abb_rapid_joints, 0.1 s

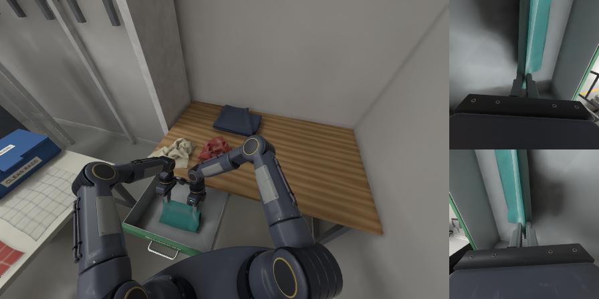R joints -1 85 27 76 -44 51 -11, 425 53 759, -31 18 -93, 81 -47 -36, 8. L joints 14 80 22 67 -58 71 -84, 505 194 757, -32 18 -93, -81 46 37, 8. Torso joints 589. Base. Head -12 48. Camera 52 -16 1601, 65 -14 -75, -21 -98 0
T_ROB_R: MoveAbsJ [-0.7,85.1,26.8,76.4,-44.1,50.7,-11.1], vmax, fine, tool0;
T_ROB_R: g_MoveTo 7.7;
T_ROB_L: MoveAbsJ [13.7,79.9,22.1,66.5,-57.9,70.7,-84.2], vmax, fine, tool0;
T_ROB_L: g_MoveTo 7.6;
Set_torso [589.1];
Set_base [0.0,0.0,0.0];
Set_head [-12.0,48.0];

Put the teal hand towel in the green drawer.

T_ROB_R: MoveAbsJ [-2.7,85.1,23.6,76.5,-46.9,47.5,-8.3], vmax, fine, tool0;
T_ROB_R: g_MoveTo 5.3;
T_ROB_L: MoveAbsJ [14.7,80.2,22.2,67.5,-59.6,65.0,-83.5], vmax, fine, tool0;
T_ROB_L: g_MoveTo 4.9;
Set_base [0.0,-0.1,0.0];
Set_head [-12.1,48.1];
